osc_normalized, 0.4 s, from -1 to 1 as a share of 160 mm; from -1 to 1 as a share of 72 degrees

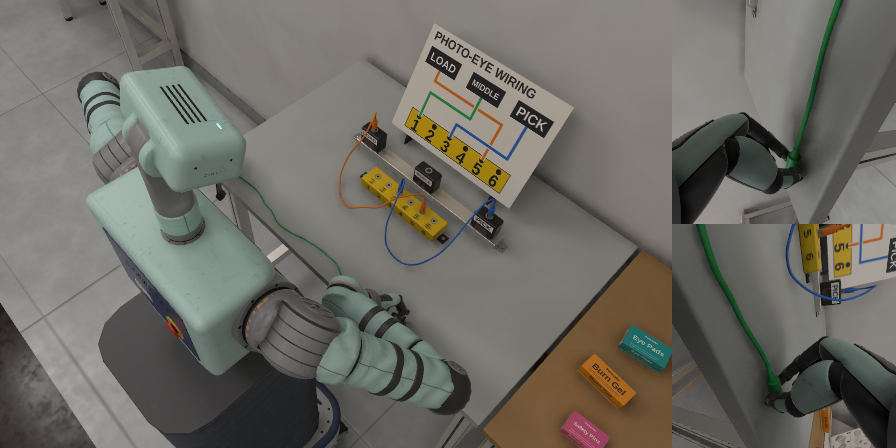R 316 -229 12, 2 -55 -84, 100 1 1, 4, tips 12 28 105, 13 52 107, 6 36 62. L 320 433 12, 1 59 -81, -100 0 -1, 2, tips 12 -29 104, 13 -51 106, 6 -36 61. Base. Camera -157 -516 1212, 39 41 -83, 73 -69 0

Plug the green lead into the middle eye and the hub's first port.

[0.010, 0.012, 0.043, 0.018, -0.005, 0.001, 1.00, 0.007, 0.066, -0.026, 0.007, -0.076, -0.032, 0.000, 0.001, -0.029, 0.002, -0.011, 0.040, -0.017, 0.005, 0.006, 1.00, -0.001, -0.038, -0.012, 0.002, 0.037, -0.015, 0.000, -0.001, -0.014, 0.000, 0.000, 0.000]
